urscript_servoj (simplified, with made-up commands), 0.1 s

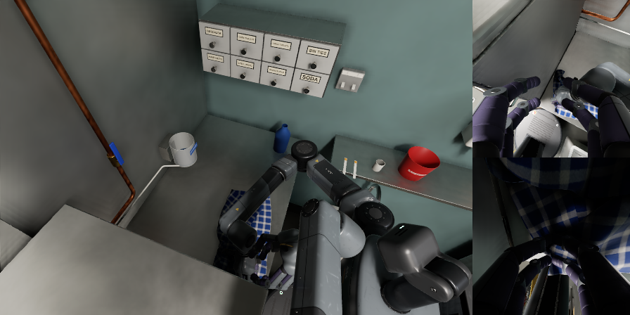R joints 79 49 -91 117 -85 79 -29, 391 -17 28, -21 20 -96, 6 -97 -22, 0, tips 22 -5 177, 22 7 178, -22 10 177, -22 -9 177. L joints 152 28 -100 125 -67 95 23, 362 21 349, 56 26 -79, 42 -91 0, 40, tips 22 30 176, 22 -29 176, -22 -30 176, -22 30 176. Torso joints 647. Camera 364 235 1078, 22 -60 -77, -93 -36 1
right: servoj([1.3732, 0.8508, -1.5858, 2.0370, -1.4856, 1.3728, -0.5022])
right: rq_move(255)
right: set_thumb([0.022, -0.005, 0.177])
right: set_index([0.022, 0.007, 0.178])
right: set_middle([-0.022, 0.010, 0.177])
right: set_ring([-0.022, -0.009, 0.177])
left: servoj([2.6599, 0.4812, -1.7398, 2.1744, -1.1749, 1.6519, 0.4039])
left: rq_move(188)
left: set_thumb([0.022, 0.030, 0.176])
left: set_index([0.022, -0.029, 0.176])
left: set_middle([-0.022, -0.030, 0.176])
left: set_ring([-0.022, 0.030, 0.176])
set_torso([0.647])

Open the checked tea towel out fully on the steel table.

right: servoj([1.3738, 0.8507, -1.5847, 2.0393, -1.4849, 1.3728, -0.4994])
right: set_thumb([0.022, 0.001, 0.171])
right: set_index([0.022, -0.009, 0.167])
right: set_middle([-0.022, -0.004, 0.168])
right: set_ring([-0.022, 0.004, 0.168])
